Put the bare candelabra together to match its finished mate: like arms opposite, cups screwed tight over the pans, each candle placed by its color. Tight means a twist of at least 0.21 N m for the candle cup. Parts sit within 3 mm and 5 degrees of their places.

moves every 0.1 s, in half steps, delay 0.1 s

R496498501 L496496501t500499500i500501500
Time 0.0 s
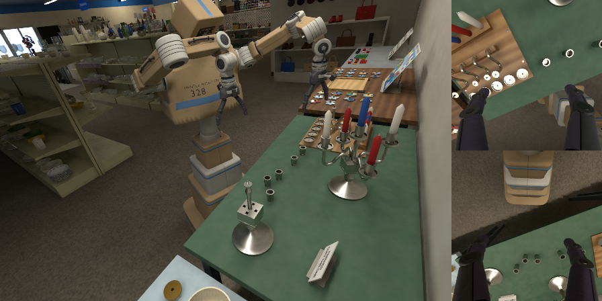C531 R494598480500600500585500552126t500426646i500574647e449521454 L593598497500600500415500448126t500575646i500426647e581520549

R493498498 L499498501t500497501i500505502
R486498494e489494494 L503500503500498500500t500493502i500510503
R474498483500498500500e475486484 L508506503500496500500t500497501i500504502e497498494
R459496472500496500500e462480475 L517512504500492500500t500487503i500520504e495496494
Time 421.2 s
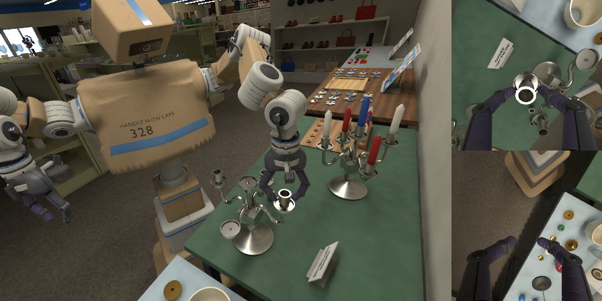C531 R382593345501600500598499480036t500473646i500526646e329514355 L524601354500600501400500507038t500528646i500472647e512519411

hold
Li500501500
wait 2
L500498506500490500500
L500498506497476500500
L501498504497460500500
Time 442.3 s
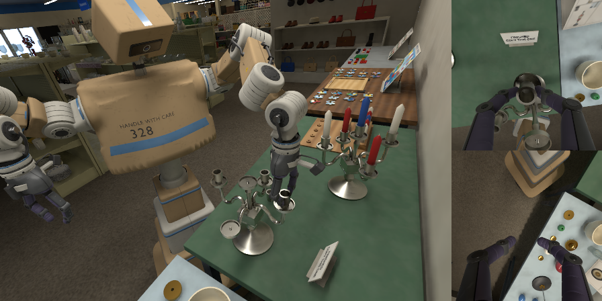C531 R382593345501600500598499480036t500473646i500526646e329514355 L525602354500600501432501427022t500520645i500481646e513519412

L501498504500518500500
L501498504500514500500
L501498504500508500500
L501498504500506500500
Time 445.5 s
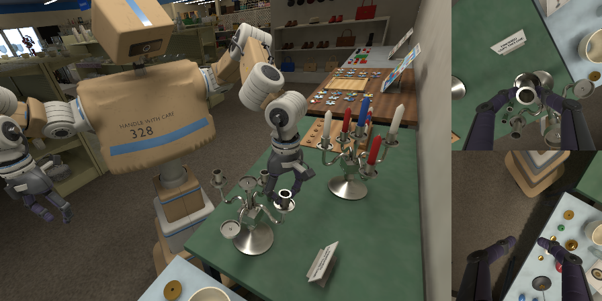C531 R382593345501600500598499480036t500473646i500526646e329514355 L525602354501600500409501458022t500520645i500481646e513519412

L501498504500508500500
L501498504500506500500
L501498504500508500500
L501498504500508500500
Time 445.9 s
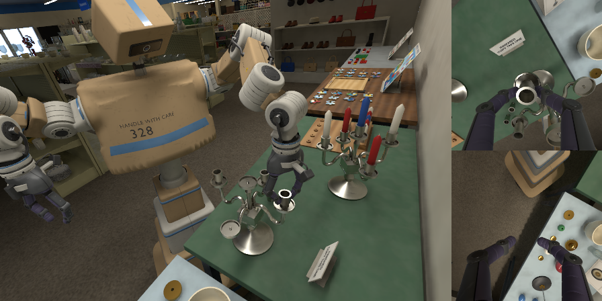C531 R382593345501600500598499480036t500473646i500526646e329514355 L524602354500600501408501462022t500520645i500481646e513519412

L501498504500508500500
L500498506500508500500
L501498507500508500500
L503498506500508500500
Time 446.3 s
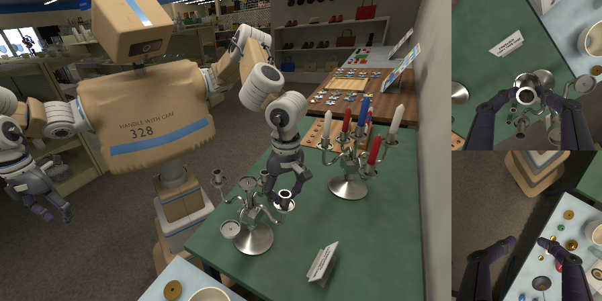C531 R382593345501600500598499480036t500473646i500526646e329514355 L524602354500600501406501466022t500520645i500481646e513519412

hold
L501498504500506500500
L501498504500508500500
L501498504500508500500
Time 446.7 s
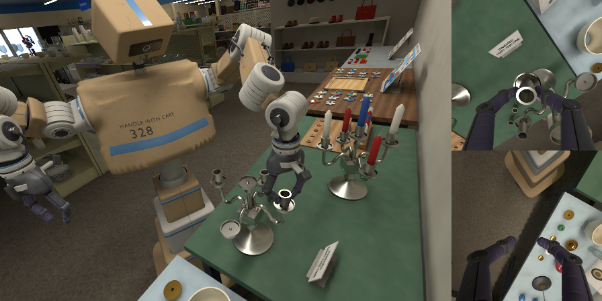C531 R382593345501600500598499480036t500473646i500526646e329514355 L524602354500600501405501470023t500520645i500481646e513519412

L501498504500508500500
L501498507500508500500
L501498507500508500500
L501498504500500500500
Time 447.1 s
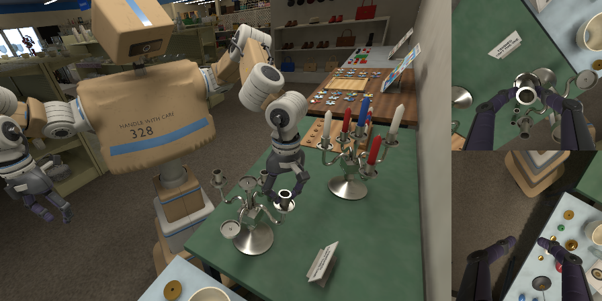C531 R382593345501600500598499480036t500473646i500526646e329514355 L524602354500600501404501474023t500520645i500481646e513519412

hold
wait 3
Lt500480491i500530485
Lt500491497i500514495
Lt500501500i500499500
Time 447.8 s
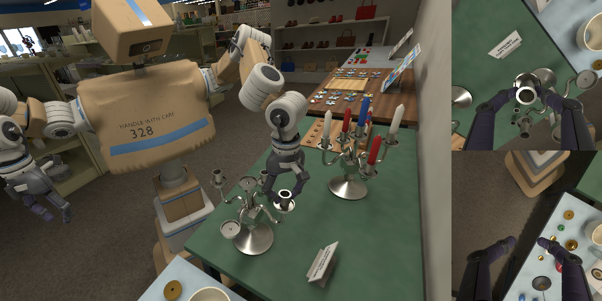C531 R382593345501600500598499480036t500473646i500526646e329514355 L524602354500600501404501473023t500520645i500481646e513520412

Lt500503500i500497500
Li500497500
hold
Lt500503500i500496500
Lt500506500i500494500
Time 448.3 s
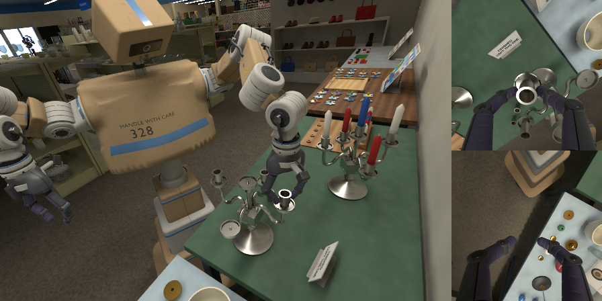C531 R382593345501600500598499480036t500473646i500526646e329514355 L525602354500600501404501473029t500524645i500478646e513520412

Lt500505501
hold
hold
Li500499500
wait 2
L500494503t500502500i500498501
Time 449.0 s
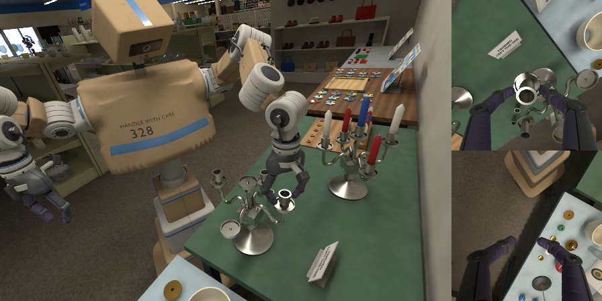C531 R382593345501600500598499480036t500473646i500526646e329514355 L524602354500600501404501474041t500529646i500472646e513520412

L500490503t500504500i500496501
L500480506t500504500i500496500
L500470506
L502460509500496500500e492496500
